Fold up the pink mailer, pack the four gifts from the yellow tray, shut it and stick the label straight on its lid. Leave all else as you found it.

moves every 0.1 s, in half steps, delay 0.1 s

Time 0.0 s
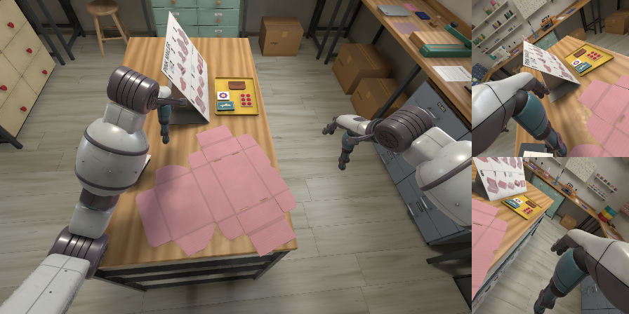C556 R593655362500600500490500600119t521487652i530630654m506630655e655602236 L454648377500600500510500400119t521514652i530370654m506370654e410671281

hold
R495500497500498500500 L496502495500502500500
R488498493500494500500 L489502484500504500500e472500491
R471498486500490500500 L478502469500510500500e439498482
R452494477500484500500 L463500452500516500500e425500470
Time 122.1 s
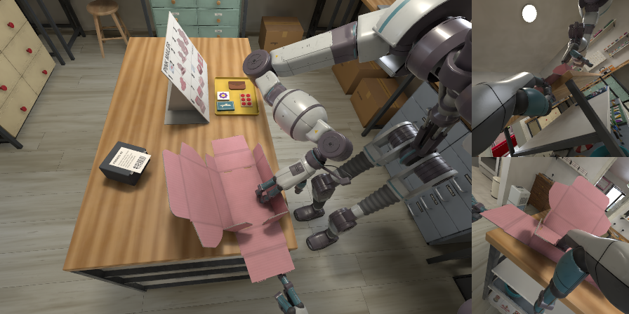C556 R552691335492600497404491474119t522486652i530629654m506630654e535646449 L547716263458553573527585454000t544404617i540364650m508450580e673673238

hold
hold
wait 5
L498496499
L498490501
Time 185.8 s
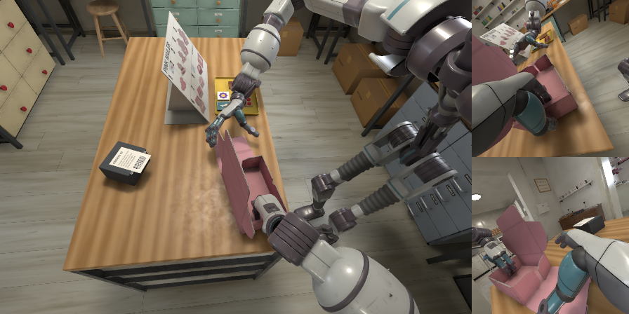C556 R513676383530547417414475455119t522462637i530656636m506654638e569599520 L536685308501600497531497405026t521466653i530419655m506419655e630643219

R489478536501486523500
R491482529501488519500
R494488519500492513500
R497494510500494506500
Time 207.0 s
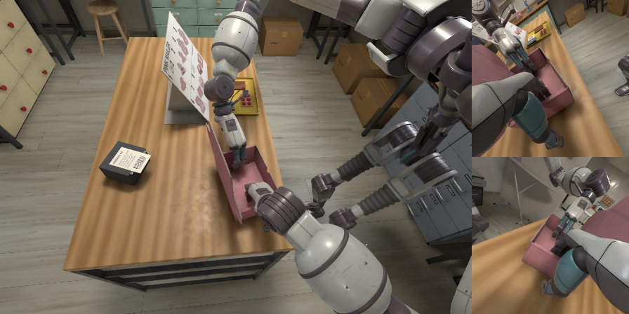C556 R512686372503599491533490406051t521523653i530594655m506594655e537579490 L533687317503599487530486406095t521500653i530384655m506384654e618645225

R493506517504498501500m499498499
R492500519
R492500519504500501500i500497499m500496499
R492502519i500495499
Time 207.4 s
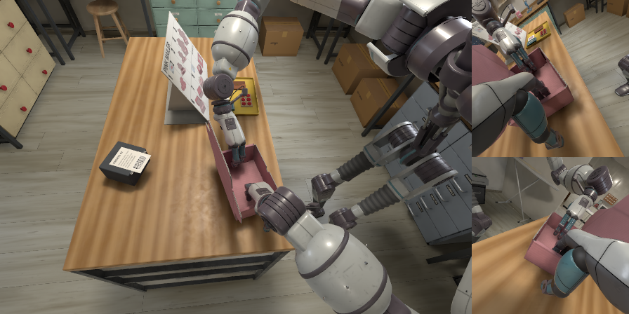C556 R511687375503600493534492406053t521523653i529596655m505596655e538580491 L533687317503599487530487406097t521500653i530384655m506380654e618645225

R491502516m500494498 Lm501501501
R492500514502500501500i501494499m500493498 Lm501504501
R492500512504500501500i501493499e506502508 Lm501507502
Ri500492499m500492498 Lm501509502
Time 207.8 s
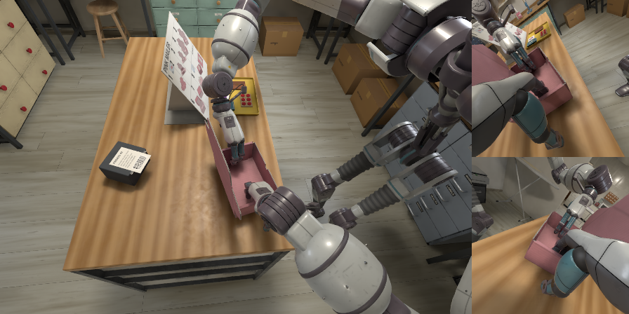C556 R510686377502600494534494406053t521523653i530596655m505596655e539579492 L533687318503599488530487405100t521500653i530384655m506374654e618645225

Ri500492499m500492498 Lm500512502
Ri500492499m500491498 Lm500513501
Ri500491499m501491498 L502514494m500514501
R496500505m501491498 Lm500514501
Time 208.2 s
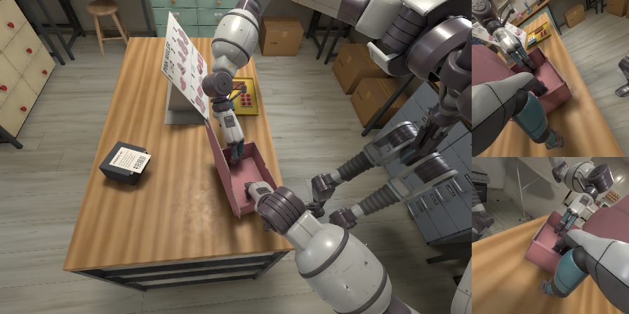C556 R510686378502600495533495406052t521523653i530595655m505595655e539580492 L533687318503599488530487405098t521500653i530384655m506379654e619645225

Ri500492499
Lm500509501
Rm500493498 Li499501500
Rt501509500i500501500m500501500 Lm500504501
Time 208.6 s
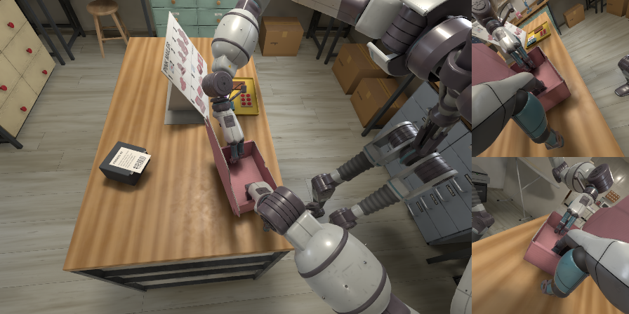C556 R510687378502600495533495406048t521523653i530591654m506592654e539580492 L533687318503599487530487405094t521500653i530382655m506388655e618645226

Rt501516501 Lm500501500
Rt503525496i500495500m500495500 Li500503500m500499500
Rt504526494i500492501m499491502 Li500504500m500498500
Rt504526493i500492501 Lm500497501
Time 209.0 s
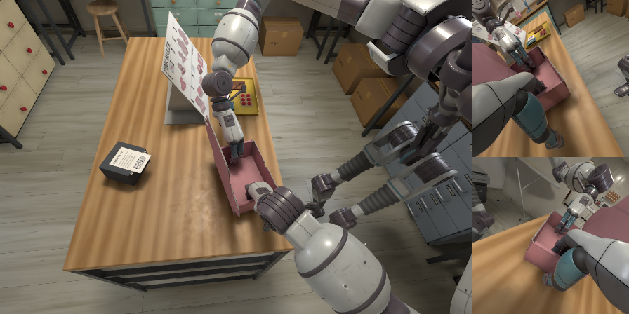C556 R510686379502600495533495406028t524544651i530592655m506592655e539580493 L533687318504599487530487405094t521500653i530382654m506389654e618645226

Rt503521494 Li500505501m500496501
Rt503521493 Lm500495501
Rt503526488 Lm500494501
Rt503528485 Li500503501m500493501
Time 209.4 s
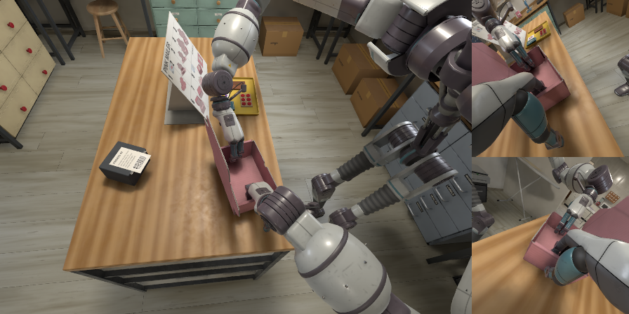C556 R510686379502600495534494406015t526556650i530591656m505591657e539580493 L533687317504599487530486406093t521500653i530384654m506389655e618645226

Rt503526486i500493499m500492498 Lm500492500
Ri500492499m500491498 Lm500491500
Rt503524487 Lm500491500
Li500503500m500492500
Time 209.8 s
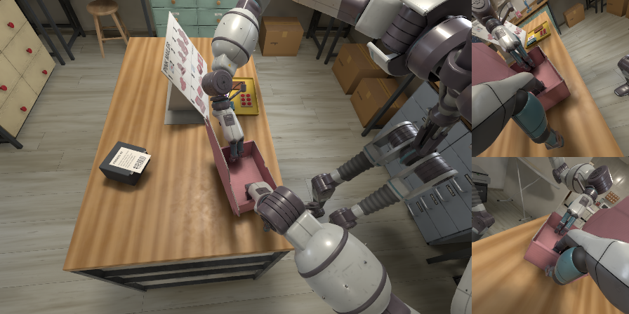C556 R510686379502600494534494406013t526558649i530592657m505592657e540580493 L533687317504599487530486406095t521500653i530384655m506385654e618645225

hold
R499506496497502497500
R499506498491502495500
R499508502485502494500
R499506502481502494500 Li500501500m499493501
